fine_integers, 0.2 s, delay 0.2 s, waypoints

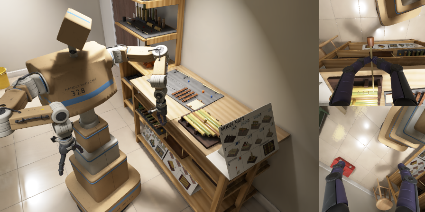R 316 -276 143, -4 -4 -100, -35 94 -3, 126, tips 0 -74 146, 0 74 147. L 422 268 108, 1 5 -100, -97 25 0, 0, tips 0 7 144, 0 -7 145. Base. Camera 1100 -493 1010, -54 59 -60, 73 68 1
31614,-27615,14252,5531,-30464,544,12610,0,-7442,14610,0,7368,14672,42238,26812,10801,-18933,24572,560,0,0,693,14450,0,-745,14545,0,0,0

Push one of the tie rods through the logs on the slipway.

31636,-27664,14232,5716,-30441,529,12610,0,-7436,14613,0,7360,14675,42310,27483,7303,-18937,24573,551,0,0,-1916,12843,0,3250,11499,18,-57,3
